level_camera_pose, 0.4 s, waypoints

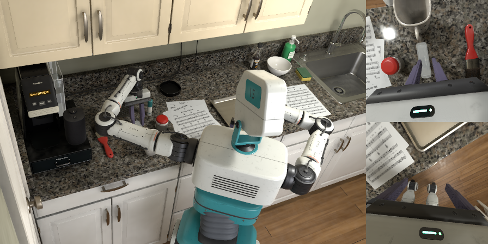R 447 1338 1292, 0 100 0, 97 0 -23, 128. L -59 1343 1364, 11 96 -24, -89 0 -45, 35. Base. Camera 1402, 8 69 72, 99 -12 0
R612835573500600500597500477128 L485836591511596476411500455035 B500500500

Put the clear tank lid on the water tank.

L486840591512597477411500454035
